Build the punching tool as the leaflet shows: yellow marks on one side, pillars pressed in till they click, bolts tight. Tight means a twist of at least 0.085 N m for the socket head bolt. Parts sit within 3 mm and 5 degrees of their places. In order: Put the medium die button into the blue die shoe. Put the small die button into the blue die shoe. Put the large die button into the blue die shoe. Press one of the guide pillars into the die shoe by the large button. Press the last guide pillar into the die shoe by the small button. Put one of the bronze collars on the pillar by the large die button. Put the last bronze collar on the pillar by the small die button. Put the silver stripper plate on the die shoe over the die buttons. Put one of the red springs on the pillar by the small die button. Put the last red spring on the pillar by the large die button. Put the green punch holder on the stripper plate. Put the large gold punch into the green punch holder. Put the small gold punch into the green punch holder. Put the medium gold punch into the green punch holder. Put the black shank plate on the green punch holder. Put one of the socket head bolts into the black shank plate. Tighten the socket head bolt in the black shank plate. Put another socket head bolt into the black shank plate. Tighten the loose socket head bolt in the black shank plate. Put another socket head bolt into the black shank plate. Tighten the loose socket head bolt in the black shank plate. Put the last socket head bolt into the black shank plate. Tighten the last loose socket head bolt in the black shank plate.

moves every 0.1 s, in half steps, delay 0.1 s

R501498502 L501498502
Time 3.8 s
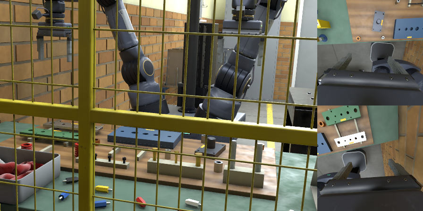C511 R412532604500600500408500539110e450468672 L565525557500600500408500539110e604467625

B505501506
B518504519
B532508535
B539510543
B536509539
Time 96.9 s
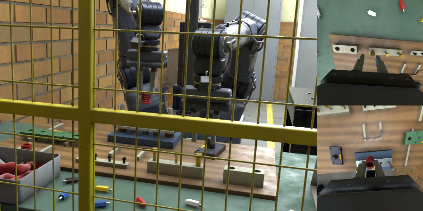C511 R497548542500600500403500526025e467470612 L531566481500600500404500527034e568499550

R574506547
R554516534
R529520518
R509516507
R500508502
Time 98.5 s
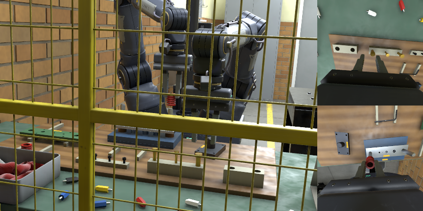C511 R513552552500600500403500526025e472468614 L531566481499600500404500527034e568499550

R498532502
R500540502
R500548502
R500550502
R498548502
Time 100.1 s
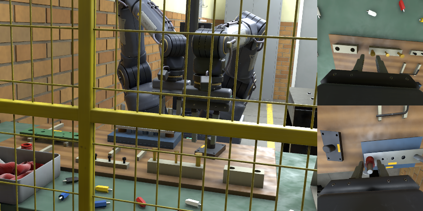C511 R513571552500600500403500526037e475471607 L531566481499600500404500527034e568499550

hold
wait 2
R500484502
R500468502
R500442502
R500426502
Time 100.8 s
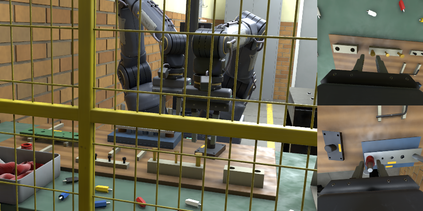C511 R513567552500600500403500526037e474470609 L531566481499600500404500527034e568499550

R498430502
R492454501500500500504
R474480490
R450494479
R426502469
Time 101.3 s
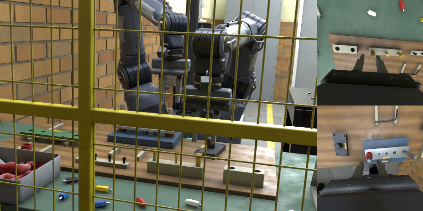C511 R511555551500600500403500526037e472469613 L531566481499600500404500527034e568499550

R411504463
R405506458
R403506458
R403506458
R403508458500500500505
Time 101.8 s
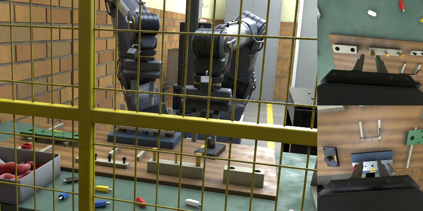C511 R487557540500600500403500526041e463472610 L531566481499600500404500527034e568499550

R403508458
R406508458
R405510460498500502497
R403512458
R405512458
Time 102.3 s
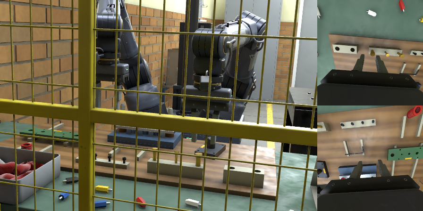C511 R464559530500600500403500526046e458476604 L531566481499600500404500527034e568499550

R405514458
R405516460
R407518460
R407520460
R407524460
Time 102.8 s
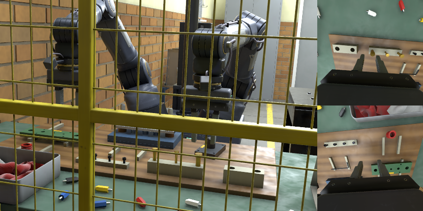C511 R440563518500600500403500526044e451486594 L531566481500600500404500527034e568499550

R411530461
R417538462
R437542471
R459542482
R481530493
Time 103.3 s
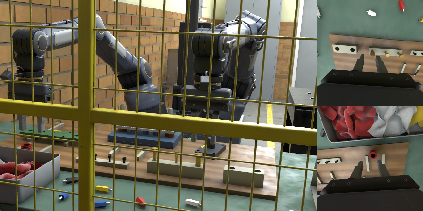C511 R418572509500600500403500526044e443504583 L530566481500600500404500527034e568499550

R494518499
R502506502
hold
hold
hold
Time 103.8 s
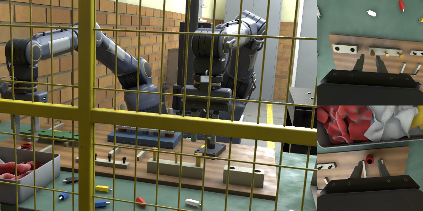C511 R415576507500600500403500526044e442508581 L531566481500600500404500527034e568499550

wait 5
R503504504
R505512505
R503522506
R503526504
R500522502
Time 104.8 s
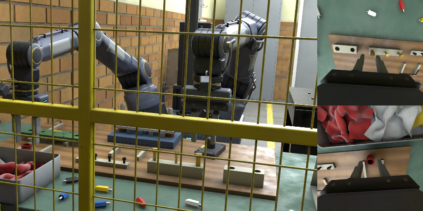C511 R416580508500600500403500526044e442508581 L531566481500600500404500527034e568499550

R502514502
hold
hold
hold
R500498502500500500460
R500498502500500500460
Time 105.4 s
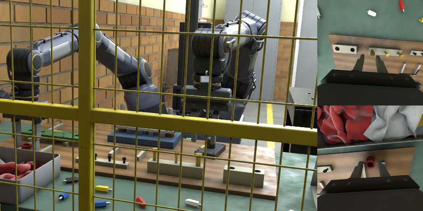C511 R416582508500600500403500526044e442509581 L531566481500600500404500527034e568499550

R501498504500500500460
hold
hold
R502500502500500500468
hold
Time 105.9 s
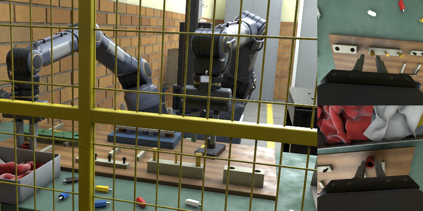C511 R416582508500600500403500526027e442509581 L531566481500600500404500527034e568499550

hold
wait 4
R502486502
R505468503
R514440512
R526422526
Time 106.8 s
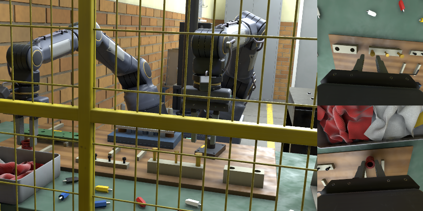C511 R416579508500600500403500526027e442508581 L530566481500600500404500527034e568499550

R543416542
R555426554
R564438561
R569446564
R575452567e515438569
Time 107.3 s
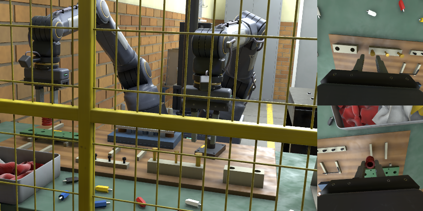C511 R431559521499600499403500526027e448485597 L531566481500600500404500527034e568499550

R575458569e514446567
R578464571
R578468573
R578472573
R578476571
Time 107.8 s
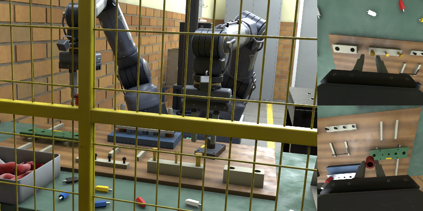C511 R450551539499600500403500526027e452472616 L531566481500600500404500527034e568499550

R580480575
R580484573
R580490573
R578498571
R561508557
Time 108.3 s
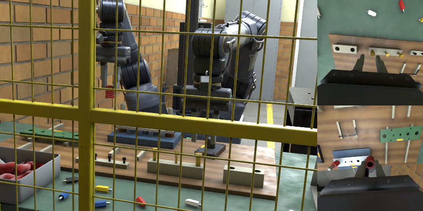C511 R470548557499600500403500526027e455467631 L531566481500600500404500527034e568499550

R543516540
R523518521
R509516509
hold
hold
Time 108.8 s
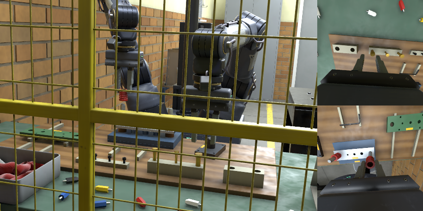C511 R476552562500600500403500526027e455466633 L531566481500600500404500527034e568499550

hold
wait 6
R500508502
R500518502
R498532502
R500540500
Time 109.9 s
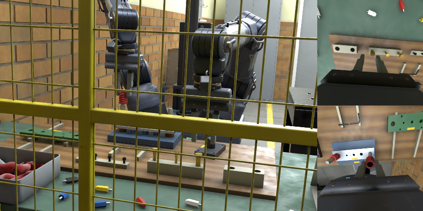C511 R476555562500600500403500526027e455466632 L531566481500600500404500527034e568499550

R500546502
R500548502
R500548502
R500546502
R500536502
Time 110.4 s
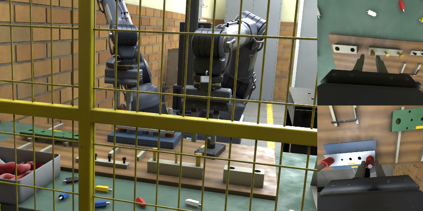C511 R475567562500600500404500526027e456467627 L531566481500600500404500527034e568499550

R500524502
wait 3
R500500502500500500514
R500500502500500500511
hold
hold
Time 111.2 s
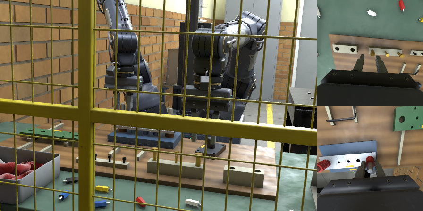C511 R475571562500600500403500526027e456468624 L531566481500600500404500527034e568499550

hold
hold
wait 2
R500486502
R500470502
R502444502
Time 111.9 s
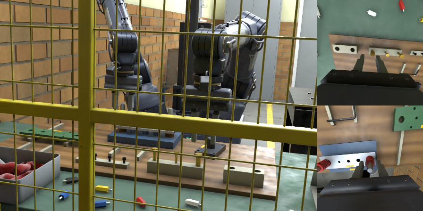C511 R475569562500600500404500526038e456468625 L531566481500600500404500527034e568499550

R502428502
R500432502
R496452501500496500508
R479472495500484500500
R458490490500468500521
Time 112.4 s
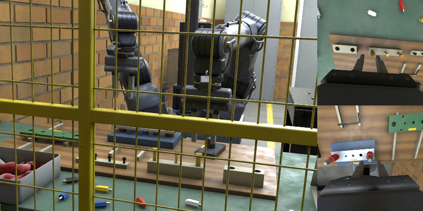C511 R474555562500600500402500522038e455466632 L531566481500600500404500527034e568499550

R432502482500450500500
R415508477500436500534
R407514474500430500500
R407520474500428500512
R409524475500428502500
